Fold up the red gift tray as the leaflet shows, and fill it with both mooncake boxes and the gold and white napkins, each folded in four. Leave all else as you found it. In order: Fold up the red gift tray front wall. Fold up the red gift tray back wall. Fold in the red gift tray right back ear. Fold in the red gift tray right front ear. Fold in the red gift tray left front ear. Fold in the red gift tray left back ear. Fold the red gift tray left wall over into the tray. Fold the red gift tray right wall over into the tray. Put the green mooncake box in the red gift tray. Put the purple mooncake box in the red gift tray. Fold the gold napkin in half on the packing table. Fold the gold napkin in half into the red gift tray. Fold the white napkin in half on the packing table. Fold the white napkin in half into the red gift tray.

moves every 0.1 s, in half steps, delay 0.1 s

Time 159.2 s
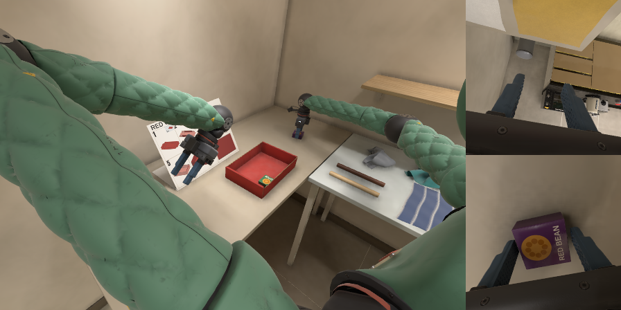C536 R606679553500600500545500589068e668605442 L464620380448564443573499432050e422527322

R498496496500500500496
R500494496500500500496
R500494496500500500496
R500496496500500498496
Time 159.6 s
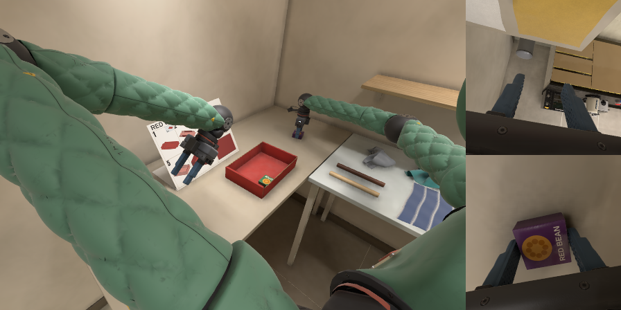C536 R606679553500600499545501589060e668605442 L464620380448564443573499432050e422527322

R498496498500500498496
R498496498500500500496
hold
R500496496502500500496
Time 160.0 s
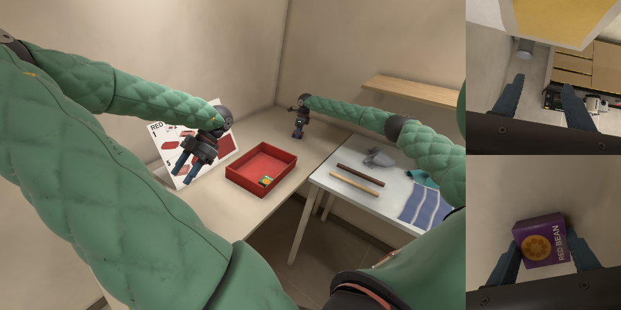C536 R606679553500600499545501589058e668605443 L464620380448564443573499432050e422527322

hold
hold
hold
R498496498500500500500
R498490496
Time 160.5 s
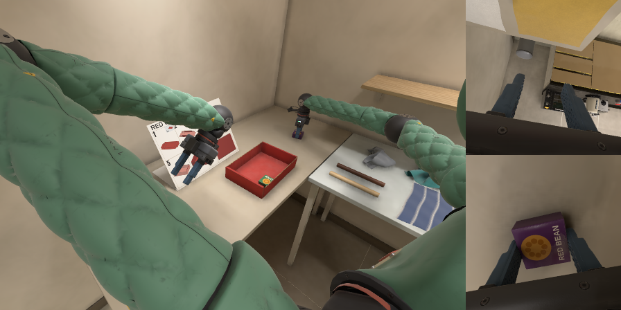C536 R606679553500600500545500589058e668605442 L464620380448564443573499432050e422527322

R497458492
R497420488
R492400477e502462502
R487406465500502500500e504462504
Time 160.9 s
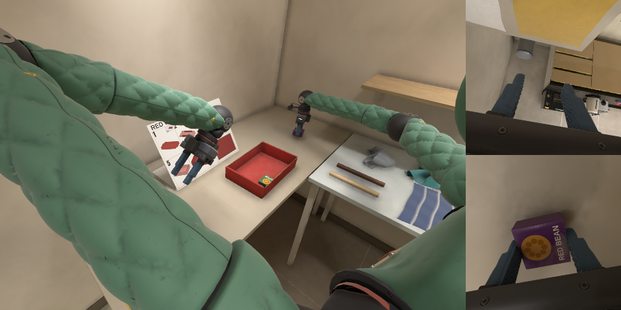C536 R605672552500600500545500589058e671603442 L464620380448564443573499432050e422527322

R478426446500504500500
R466452429498504500500
R461474416498506500500
R459490410498506500500
